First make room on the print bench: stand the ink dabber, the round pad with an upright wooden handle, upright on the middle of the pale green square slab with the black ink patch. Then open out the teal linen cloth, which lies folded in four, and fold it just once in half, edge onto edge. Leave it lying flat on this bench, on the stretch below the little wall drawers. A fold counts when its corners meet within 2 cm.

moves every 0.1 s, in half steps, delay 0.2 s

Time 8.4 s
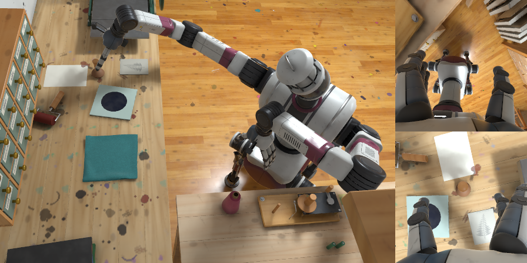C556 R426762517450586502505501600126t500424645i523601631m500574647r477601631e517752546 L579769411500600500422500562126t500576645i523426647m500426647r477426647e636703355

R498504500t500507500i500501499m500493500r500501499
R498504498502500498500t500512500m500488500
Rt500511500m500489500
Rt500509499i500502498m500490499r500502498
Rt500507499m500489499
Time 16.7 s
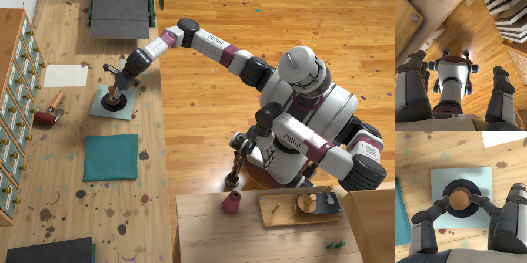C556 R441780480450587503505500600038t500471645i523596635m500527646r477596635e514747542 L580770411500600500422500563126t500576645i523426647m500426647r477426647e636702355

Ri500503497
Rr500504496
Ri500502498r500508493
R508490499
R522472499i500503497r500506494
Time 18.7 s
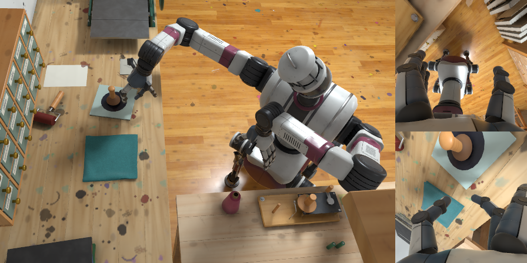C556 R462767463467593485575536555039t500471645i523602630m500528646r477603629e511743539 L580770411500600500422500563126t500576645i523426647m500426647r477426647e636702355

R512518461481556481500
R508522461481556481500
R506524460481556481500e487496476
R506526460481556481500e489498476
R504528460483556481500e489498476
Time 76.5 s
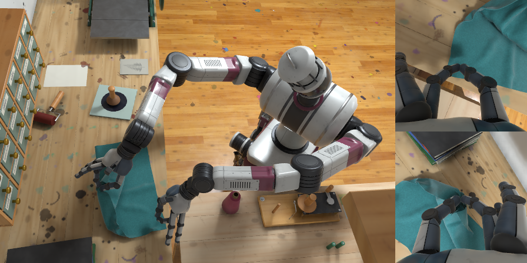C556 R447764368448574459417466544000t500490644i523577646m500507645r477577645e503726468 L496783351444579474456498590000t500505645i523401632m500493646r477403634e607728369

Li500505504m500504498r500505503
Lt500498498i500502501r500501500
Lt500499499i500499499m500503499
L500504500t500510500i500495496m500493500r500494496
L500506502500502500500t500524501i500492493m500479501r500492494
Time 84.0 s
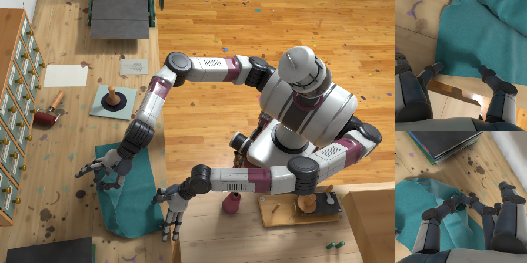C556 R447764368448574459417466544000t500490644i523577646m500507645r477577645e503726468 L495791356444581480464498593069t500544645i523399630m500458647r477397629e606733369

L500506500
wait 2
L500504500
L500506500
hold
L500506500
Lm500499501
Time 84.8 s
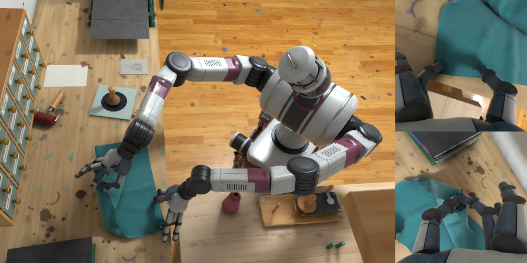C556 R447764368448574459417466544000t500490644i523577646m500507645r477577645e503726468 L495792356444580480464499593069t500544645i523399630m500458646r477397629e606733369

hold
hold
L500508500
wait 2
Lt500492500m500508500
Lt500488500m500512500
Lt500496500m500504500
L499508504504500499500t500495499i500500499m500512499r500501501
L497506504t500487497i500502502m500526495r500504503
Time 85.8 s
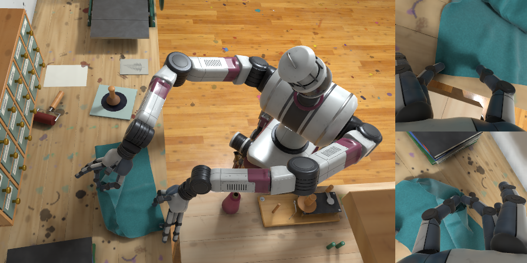C556 R447764368448574459417466544000t500490644i523577646m500507645r477577645e503726467 L495792356444580479464500593060t500537645i523399630m500460647r477397629e606733369

Lt500478494i500505504m500539489r500507506
L500506502t500476494i500506505m500536488r500506505
Lt500504502i500495496m500488504r500497497
L500502498t500513505r500497498
Lt500518506i500495496r500495495
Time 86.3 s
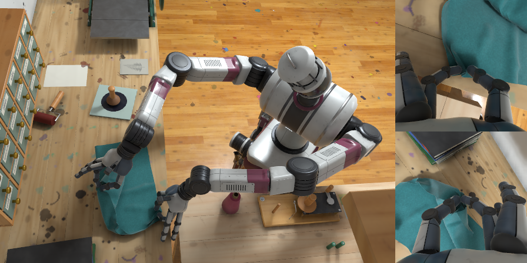C556 R447764368448574459417466544000t500490644i523577646m500507645r477577645e503726468 L495793356445581480464498593004t500518640i523404635m500496637r477403634e606734369

L500504502t500515503i500496497
Lt500512502m500493502r500498498
Lm500494501
hold
Lt500503500m500494501
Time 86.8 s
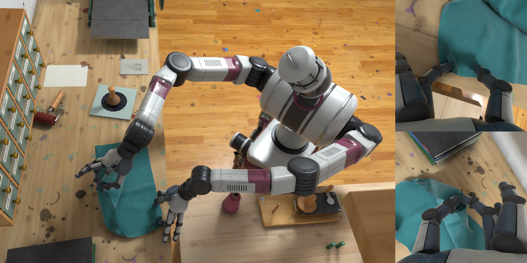C556 R447764368448574459417466544000t500490644i523577646m500507645r477577645e503726468 L495792356444581480464498593043t500534646i523398630m500473646r477398629e606734369

Lt500502500
Lt500501500m500494502
Lt500499500
Lt500498500
Lt500497499
Lt500496499
Lt500495499
Lm500494501
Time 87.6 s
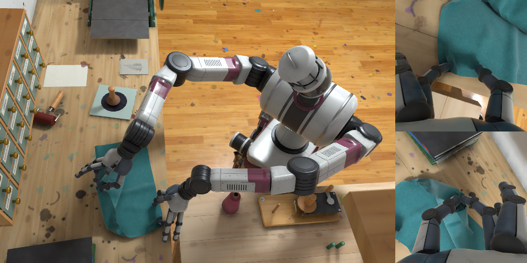C556 R447764369448574459417466544000t500490644i523577646m500507645r477577645e503726468 L495792356444581480464498593048t500536646i523399630m500471646r477397629e606733369

hold
hold
hold
hold
Lm500493502
hold
hold
hold
hold
hold
hold
hold
hold
hold
hold
hold
Lm500493502
hold
hold
hold
hold
hold
hold
hold
hold
hold
hold
Lm500492501
hold
hold
hold
hold
hold
hold
hold
hold
hold
Lm500493502
hold
hold
hold
hold
hold
hold
Lm500493501
hold
hold
Lm500494501
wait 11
Lm500494502
hold
Lt500493500m500504501
Lt500488500m500512500
Lt500488500m500512500
Lt500490500m500513500
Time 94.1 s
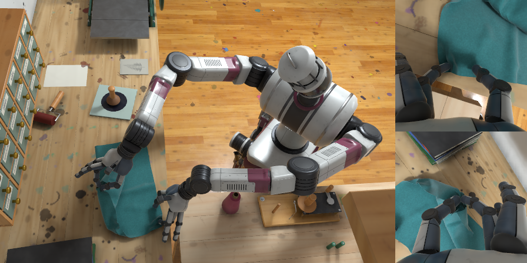C556 R447763368448574459417466544000t500490644i523577646m500507645r477577645e503726468 L495792356445581480464499593040t500529645i523399630m500471647r477397629e606733369

Lt500495498i500499499m500509497r500501501
Lt500487495i500502502m500521492r500504503
Lt500479491i500505504m500531485r500506505
L500506500t500479491i500507506m500528486r500506505
Lt500484493i500507505m500519490r500506505
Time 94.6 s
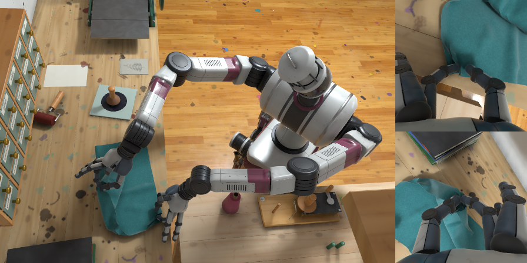C556 R447764368448574459417466544000t500490644i523577646m500507645r477577645e503726468 L495792356444581480464498593005t500515643i523400632m500492642r477400631e606734369

Lt500488496i500506505m500514494r500506505
Lt500489496i500507505m500511495r500507505
Lt500491497i500507504m500509497
Lt500494498i500504502m500506498r500507504
Lt500496499i500502501m500502500r500507504
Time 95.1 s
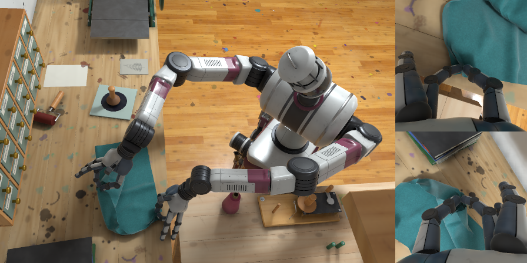C556 R447763368448574459417466544000t500490644i523577646m500507645r477577645e503726468 L495792356445581480464498593000t500512643i523410639m500494642r477406636e606734369

Lt500498500i500504502m500500501r500507504
Lt500499500i500504502m500498501
Lt500499501i500501500m500497502
Lt500500501i500496498r500504503
Li500493496m500497502r500502502
Li500492495r500499500
Li500493495r500498499
Li500493495r500497498
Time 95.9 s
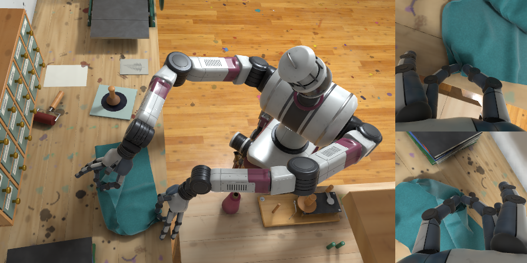C556 R447764368448574459417466544000t500490644i523577646m500507645r477577645e503726468 L495792356445581480464498593004t500512644i523412640m500490646r477407637e606734369

Li500494496r500497498
L498506500498500500500t500497499i500496497m500504498r500497498
L498506500492500497500t500490496i500501501m500515493r500499499
L498506500490500497500t500483492i500504503m500525486r500502501
L498504498492500497500t500481490i500507505m500528483r500504503
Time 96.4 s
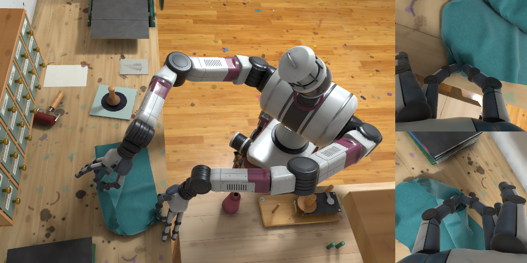C556 R447764368448574459417466544000t500490644i523577646m500507645r477577645e503726468 L495792356445581480464499593002t500511643i523403634m500491645r477402634e606733369

Li500507505r500507505
Lt500481490i500507504
Li500506504r500507504
Li500505503r500507504
L500506500i500505503r500507504
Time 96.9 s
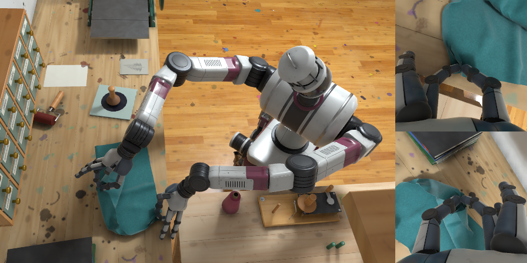C556 R447764368448574459417466544000t500490644i523577646m500507645r477577645e503726468 L495792356446581476464503593000t500510643i523413641m500492644r477410639e605733371

Li500503502r500507504
Li500503501
Lr500507504
Li500501500
Li500503501
Li500504502r500507504
L498504502
L497488506
L499466510
L498450512t500482491m500526485r500507504
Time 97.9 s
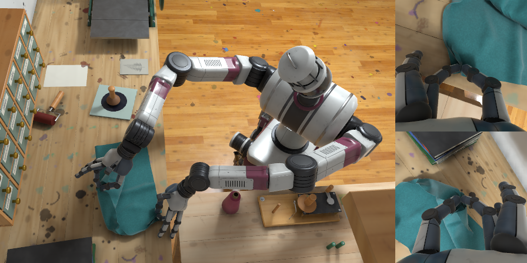C556 R447764368448574459417466544000t500490644i523577646m500507645r477577645e503726468 L495792356446581475464504593000t500510643i523422645m500492644r477412640e605733371

L498448512t500488495i500501500m500518491r500505503
L499468510t500493497m500511495r500504502
L499488504
Lm500512495r500501500
Li500499500
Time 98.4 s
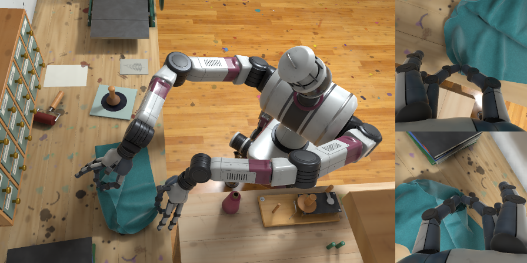C556 R447764368448574459417466544000t500490644i523577646m500507645r477577645e504726468 L495782359446581476464504593000t500510643i523424646m500492645r477421645e606728372

Lr500501500
hold
hold
hold
Lr500499500
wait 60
R487490506499498504500 L500480512499506506500
R474478514497498506500 L500458524500514512500
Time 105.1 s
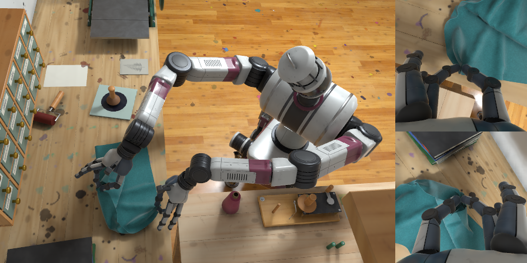C556 R447764368448574459417466544000t500490644i523577646m500507645r477577645e503726468 L495782359446581476464504593000t500510643i523422646m500491645r477422645e606728372

R460464522497498510500 L501434536499518520500
R453458528496496512500 L501424547498522524500t500491497m500514494
R450454535496496512500 L500420555498522524500t500489496m500517492
R451448543497496510500 L497420558499522522500t500487494m500520490
R454446550496496512500 L497424560501524522500m500519490
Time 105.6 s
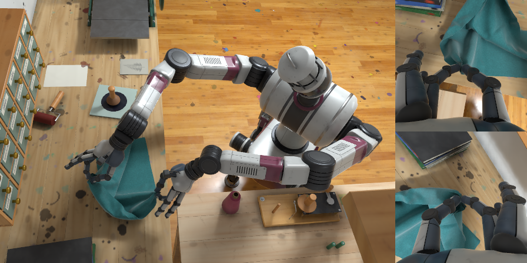C556 R440757372444570456418462543000t500490644i523577646m500507645r477577645e503725471 L495769366434573482475501597000t500510643i523423646m500492645r477422645e612719367

R460448555496496514500 L497428562502526525500t500486493m500521489
R461446559496498516500 L497430562502524527500t500488495m500518492r500501500
R460442563496498516500 L496428566502524527500t500486493m500521489
R462440565496496514500 L496428568502522525500t500487494m500519490e510480501
R462442567498496512500 L496428570501522522500t500486493m500521489e507480507
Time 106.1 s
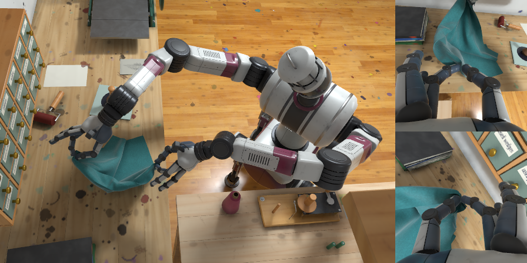C556 R427742387437561452422453542000t500490644i523577646m500507645r477577645e501723482 L493747384416554500498498600000t500510644i523423646m500492645r477423646e619711364

R461444569498498514500 L493430572500524524500t500487494i500501500m500519490e501486508
R463440569496498514500 L493432572502524525500t500491496m500513494
R465444572496498514500 L495436572505522523500t500490496m500515494
R465442574496500514500 L493436574505520523500t500488494i500499500m500518491e489508506
R469442576494500511500e500508538 L493436578505520523500t500485493m500521489e481522505
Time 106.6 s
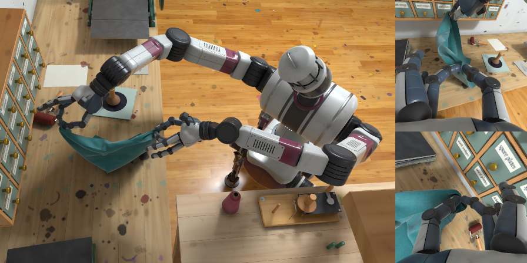C556 R417726405432552448427445541000t500490644i523577646m500507645r477577645e501721495 L492728403408535518519499598000t500510644i523424646m500492645r477423645e620707366

R471440577494502511500e501512535 L493440576507520521500t500487494m500518491e480520509
R470446578494502511500e501510533 L493444576509518522500t500485493m500521489
R474444581494502511500e504508531 L493444578509518522500t500486494m500519490
R476444579494502511500e502506527 L494446580509518522500t500485493m500521489
R475452571495502509500e503502523 L492452570507516519500t500487494m500518491
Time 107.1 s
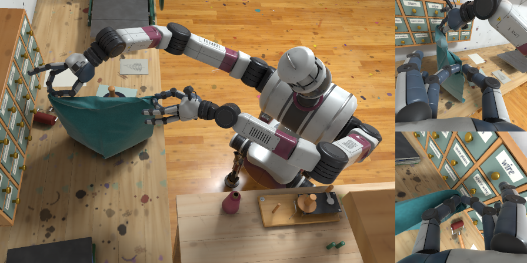C556 R408710425427542446433440544000t500490644i523577646m500507645r477577645e502723505 L490712424408516535536499593000t500510644i523422646m500492645r477423645e616709369

R480462554497502508500e502502514 L492462553506514515500t500485493m500521489
R488468543497502508500 L496468540504510513500t500486493m500520490
R493482521 L499484520t500489494m500516492
Re499506496 L497498504502502502500t500491496m500513494e496508501
R498500498 Le500500502
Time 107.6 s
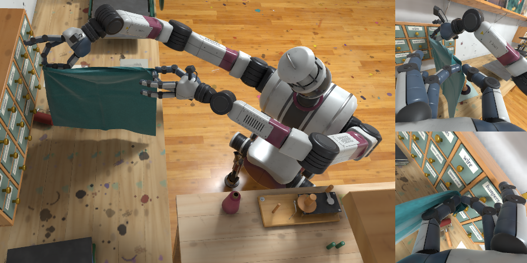C556 R404699441423534445438437547000t500490644i523577646m500507645r477577645e503724510 L488701440412501547547500588000t500510644i523422646m500492645r477423645e611709376

hold
R502498502
hold
hold
L500498500r500499500
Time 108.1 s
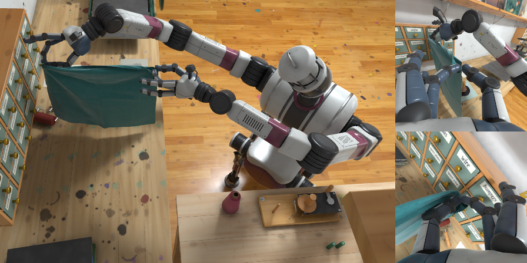C556 R404699441423534446439437547000t500490644i523577646m500507645r477577645e503724510 L488701440412501547547500588000t500510644i523422646m500492645r477423645e610710377

hold
hold
hold
hold
hold
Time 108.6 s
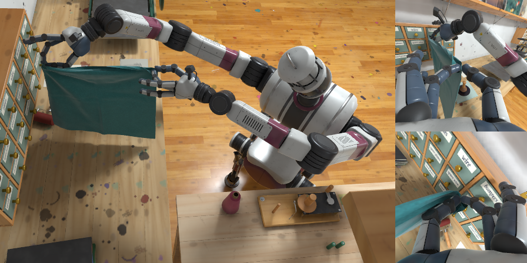C556 R403700441423534446439437547000t500490644i523577646m500507645r477577645e503724510 L488701440412501547547500588000t500510644i523422646m500492645r477422645e610710377

hold
hold
R500500500
hold
hold
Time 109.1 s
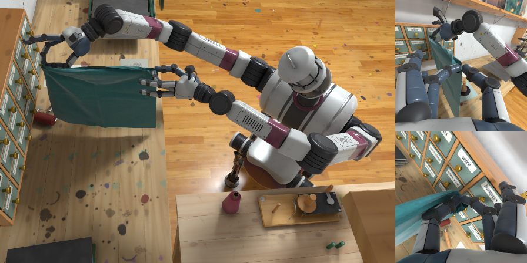C556 R403700441423534446439437547000t500490644i523577646m500507645r477577645e503724510 L488701440412501547547500588000t500510644i523422646m500492645r477422645e610710377

hold
hold
hold
hold
hold
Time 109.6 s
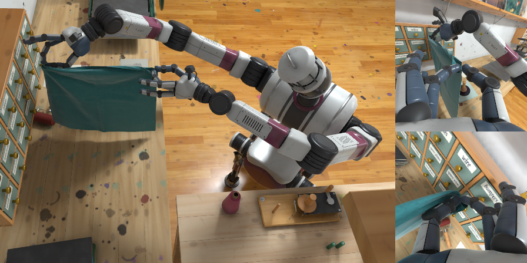C556 R403700441423534446439437547000t500490644i523577646m500507645r477577645e503724510 L488701440412501547547500588000t500510644i523422646m500492645r477422645e610710377

hold
hold
hold
hold
hold
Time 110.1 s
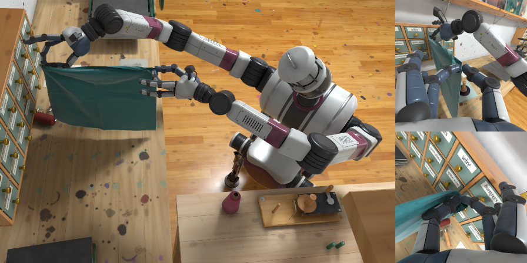C556 R403700441423534446439437547000t500490644i523577646m500507645r477577645e503724510 L488701440412501547547500588000t500510644i523422646m500492645r477422645e610710377

hold
hold
hold
hold
hold
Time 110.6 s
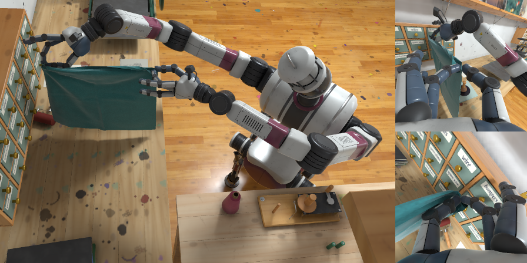C556 R403700441423534446439437547000t500490644i523577646m500507645r477577645e503724510 L488701440412501547547500588000t500510644i523422646m500492645r477422645e610710377

hold
hold
hold
hold
hold
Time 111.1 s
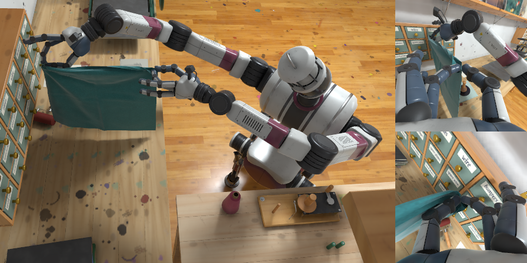C556 R403700441423534446439437547000t500490644i523577646m500507645r477577645e503724510 L488701440412501547547500588000t500510644i523422646m500492645r477422645e610710377

hold
hold
R501518492 L500518500500500498500
R501538482 L500538498499500496500
R500550474 L501548492497500493500
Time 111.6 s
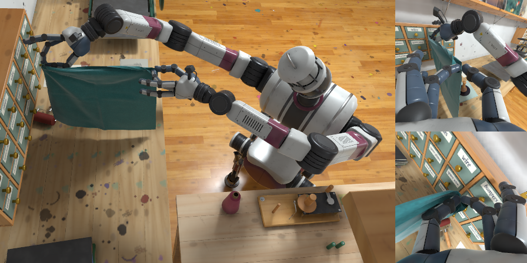C556 R404700441423534446439437547000t500490644i523577646m500507645r477577645e503724510 L488701440412501547547500588000t500510644i523422646m500492645r477422645e610710377

R502548472500500498500e494526499 L502548488495500493500
R505548466e494522497 L505546479495498491500
R504552458502500498500 L505550466496496489500
R503554450503498496500 L505554454494494485500e514506476
R506556444 L506554448492492483500e514508474
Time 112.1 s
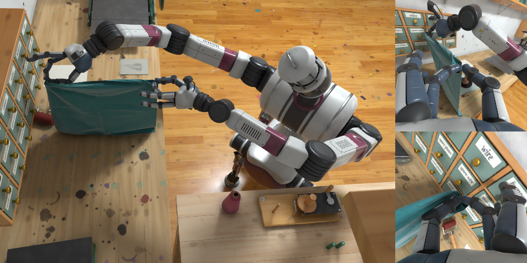C556 R404712433423535446438437547000t500490644i523577646m500507645r477577645e501729511 L489714436412508546546500589000t500510644i523422646m500492645r477422645e610715373

R507560436501498496500 L509558441493490481500e516506472
R506566430 L508564430491488480500
R507566426501498496500 L509564428491488480500
R509568428 L508566430491488480500t500488495i500500499m500517492
R507568426499498496500 L507566428493488481500t500486494m500520490
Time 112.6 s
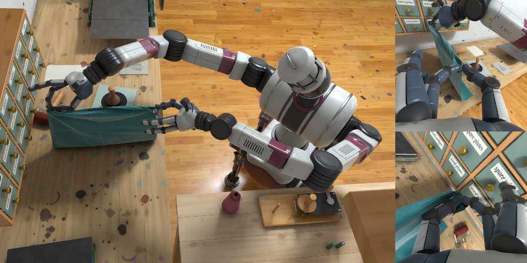C556 R406728417425538445436438545000t500490644i523577646m500507645r477577645e500732505 L490729420410525537538499592000t500510644i523422646m500492645r477422645e614717366

R507568424 L507566426493486481500t500491496m500514494r500501500
R507568424500500498500 L509564427493486481500t500491496
R507566426500500498500 L509564428493488481500t500489495m500516492
R509566425496500497500 L507564424495488481500t500491496m500514494
R509564425494500499500 L505566424496488483500
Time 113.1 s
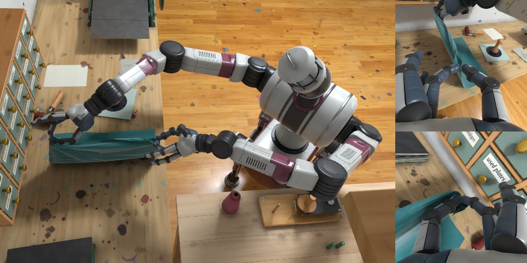C556 R408746397427540445433440545000t500490644i523577646m500507645r477577645e498736493 L492747401413542525527499596000t500509644i523423645m500491646r477423646e618719360

R507564424494500501500 L507564424496488485500r500499500
R506566420494500499500 L505564422498488486500
R509562423494502501500t500510496m500485493e513538425 L507562422498488486500
R509560425494502501500t500509496m500487494e518540422 L507560424496488485500
R507560426494500501500t500510496m500485493 L507560428496490485500
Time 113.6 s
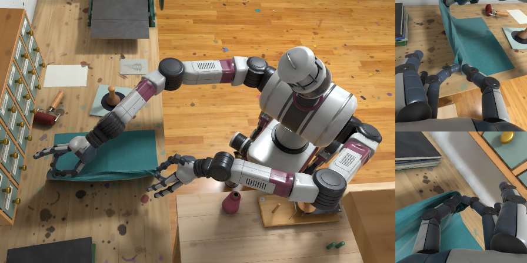C556 R410762379427538443433443547000t500490644i523578645m500507645r477577645e499742476 L494763382417553516518499598000t500509644i523423645m500491646r477422645e620726355

R506556430494500501500t500509496m500487494 L506558432498490486500
R506542444t500511495m500484492 L504544444498492490500
R505530464496502501500t500513494m500480490 L504528462497494493500
R503514482t500512494m500482491 L503514482499496496500
Rt500509496m500487494 L501506494
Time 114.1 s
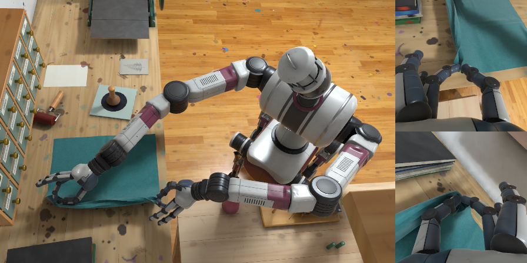C556 R412776360427535441433445550000t500490644i523578645m500507645r477577645e505751456 L496778364423563507509499600000t500509644i523423645m500491646r477422645e620734353

hold
R500500500
hold
hold
L500500500
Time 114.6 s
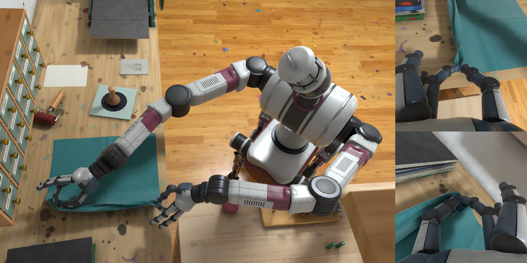C556 R412778358426534441434446552000t500490644i523578645m500507645r477577645e507752452 L496780362424565506507500600000t500509644i523423645m500491646r477422645e620734353

hold
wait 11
R503510494 L497514492500498498500
R506520489 L492530483501496494500
R506526487 L491536480499494492500
R503522490 L490530482499496494500
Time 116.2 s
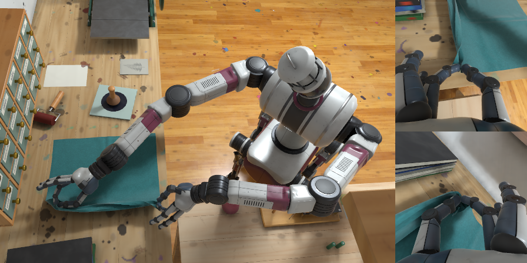C556 R412779358426534441434446552000t500490644i523578645m500507645r477577645e507753451 L496781361424565505507500600000t500509644i523423645m500491646r477422645e619735353

R503512494 L495516491
L499506496
L500500500498498500500
L500500500
L500500500500500500500t500490496
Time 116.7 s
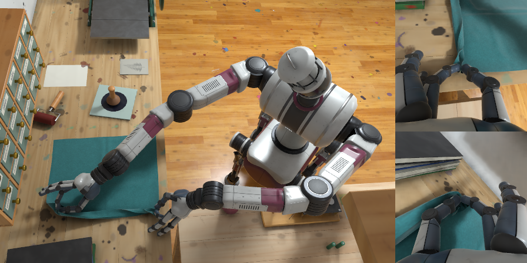C556 R413783355426534441434446552000t500490644i523578645m500507645r477577645e509755448 L495787357427568503504499600000t500509644i523423645m500491646r477422645e616739355

hold
hold
Lm500515493
hold
hold
hold
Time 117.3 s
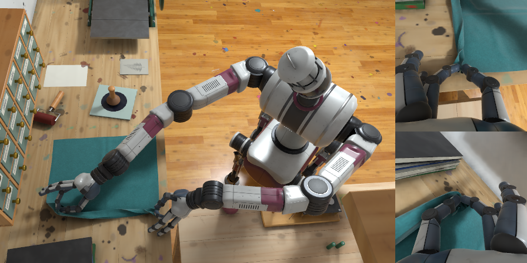C556 R413783356426534442434446552000t500490644i523578645m500507645r477577645e510755448 L495787358427568503504500600000t500509645i523423645m500491646r477422645e616739356

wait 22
R500496502 L500496502
R499478508504498499500 L499478510495506503500
R498458516508498499500 L499454520491512507500
R498442524510496499500t500510496m500485493 L500436528489516508500
R498438528512496500500t500509496m500487494 L499432534488516510500
R497444532514496500500t500510496m500485493 L496436538486518510500
R497450532514494498500t500509496m500487494 L498446540484520510500
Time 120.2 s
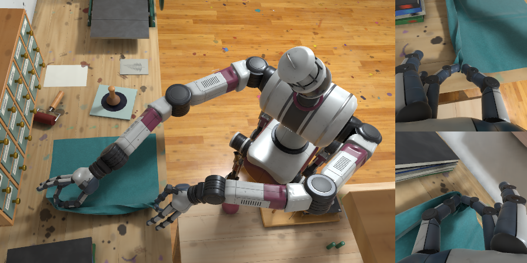C556 R413776359427537442433443548000t500490644i523578645m500507645r477577645e507750453 L494779361425566504511505599000t500509645i523423645m500491646r477422645e617735355

R495460534514494498500 L498458540485520508500
R495470532516494500500 L496468540483522508500
R495474536518494501500 L496472542481522507500
R494474540518494501500 L495474546481524507500
R496472542518492501500 L497472548481524507500
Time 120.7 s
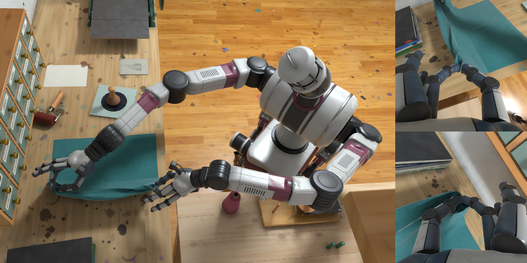C556 R412764367430545444431438537000t500490644i523578645m500507645r477577645e503741461 L493765372421560509527521594000t500509645i523423645m500491646r477422645e618729356

R496478542518492499500 L497476548480524509500
R494482542518494499500 L495482548480522509500
R494490544518494501500 L495490550481522507500
R494498542518492499500 L495498548479524507500
R494506540519492497500 L496506544479524507500
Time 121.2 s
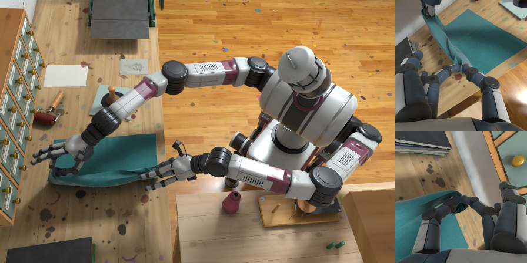C556 R411758378433553448429433522000t500490644i523578645m500507645r477577645e501736468 L492759384419557515543539581000t500509645i523423645m500491646r477422645e617727358

R495514536519492497500 L496516540481524507500t500489495m500517492
R494520538518494499500 L496522542483524506500t500490495m500515493
R492522537518494499500 L496524540483522506500t500489495m500517492
R492522537517494496500 L494524538481522505500t500490495m500515493
R495522536517492496500 L496524538481522505500
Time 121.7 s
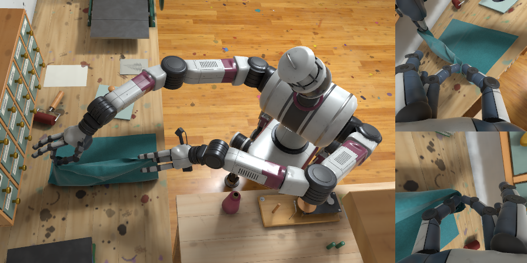C556 R409760388437562454428431505000t500490644i523578645m500507645r477577645e500735472 L491761396420556523556556562000t500509645i523423645m500491646r477422645e614729360

R495524536517492496500 L496526538483522506500
R495524536518494499500 L496524538483522506500
R495524536516494498500 L496524538483520506500
R496518530514494498500 L495520532485516506500
R497514520510496498500 L497514522489512504500
